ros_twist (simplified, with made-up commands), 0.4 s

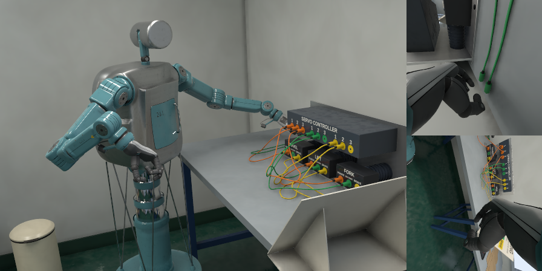R 371 -498 187, 38 -34 -86, 50 86 -12, 12, tips 17 28 107, 18 66 108, 6 44 74. L 568 628 39, 46 54 -71, -76 65 0, 12, tips 18 -28 106, 17 -66 108, 7 -44 74. Base. Camera 1066 -1482 653, -44 86 -26, 90 43 -7

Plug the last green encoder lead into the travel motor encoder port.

right_twist: {linear: {x: 0.000, y: 0.000, z: 0.000}, angular: {x: 0.00, y: 0.00, z: 0.00}}
right_gripper: {position: 0.012}
right_thumb: {thumb_x: 0.000, thumb_y: 0.000, thumb_z: 0.000}
right_index: {index_x: 0.000, index_y: 0.000, index_z: 0.000}
right_middle: {middle_x: 0.000, middle_y: 0.000, middle_z: 0.000}
left_twist: {linear: {x: 0.000, y: 0.000, z: -0.009}, angular: {x: 0.00, y: 0.00, z: 0.00}}
left_gripper: {position: 0.013}
left_thumb: {thumb_x: 0.000, thumb_y: 0.000, thumb_z: 0.000}
left_index: {index_x: 0.000, index_y: 0.000, index_z: 0.000}
left_middle: {middle_x: 0.000, middle_y: 0.000, middle_z: 0.000}
cmd_vel: {linear: {x: 0.000, y: 0.000}, angular: {z: 0.000}}
